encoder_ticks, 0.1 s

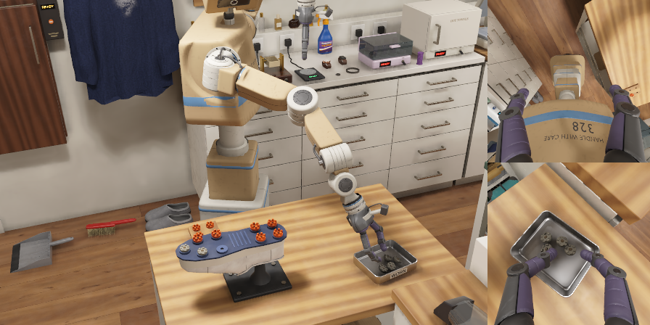R joints 82 16 120 50 43 -14 -50, 526 -603 864, 49 -18 -85, -35 -94 0, 36, tips 0 -27 146, 0 26 147. L joints 163 -16 -120 78 -39 77 -67, 283 -27 1268, 0 0 -100, 0 -100 0, 126, tips 0 75 146, 0 -74 147. Torso joints 559. Base. Camera 361 -1873 1880, -14 86 -50, 99 14 -4
2977,2235,3414,2615,2537,1887,1478,36,0,-27,146,0,26,147,3898,1871,688,2936,1602,2922,1285,126,0,75,146,0,-74,147,559,0,0,2048

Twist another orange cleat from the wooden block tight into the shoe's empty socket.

3021,2193,3375,2740,2592,1848,1427,37,0,-27,146,0,27,147,3898,1870,688,2936,1602,2922,1285,126,0,75,146,0,-74,147,559,0,0,2048
